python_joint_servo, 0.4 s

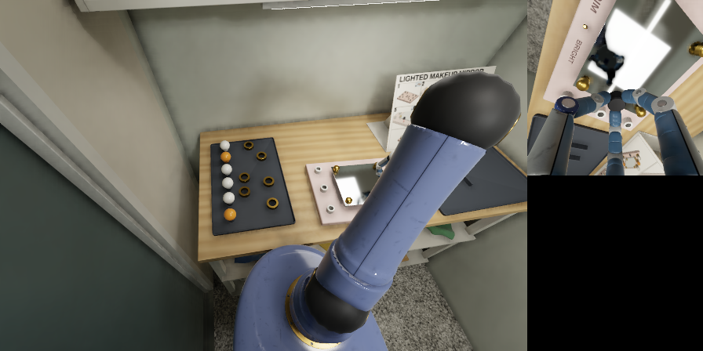R joints 41 26 -10 104 13 47 -59, 389 -336 109, 11 0 -99, 99 2 11, 20, tips 0 -15 146, 16 9 146, -17 10 146. Torso joints 531. Base. Camera 13 141 706, 59 -9 -80, -15 -99 0
arm.servo_j([0.707, 0.459, -0.168, 1.812, 0.218, 0.818, -1.022])
arm.gripper.move(0.020)
arm.move_thumb(0.000, -0.015, 0.146)
arm.move_index(0.016, 0.009, 0.146)
arm.move_middle(-0.017, 0.010, 0.146)
torso.move(0.531)
base.move(0.000, 0.000, 0.000)

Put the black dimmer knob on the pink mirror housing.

arm.gripper.move(0.005)
arm.move_thumb(0.000, -0.002, 0.139)
arm.move_index(-0.003, 0.000, 0.136)
arm.move_middle(0.003, 0.000, 0.136)
base.move(0.001, 0.007, 0.000)
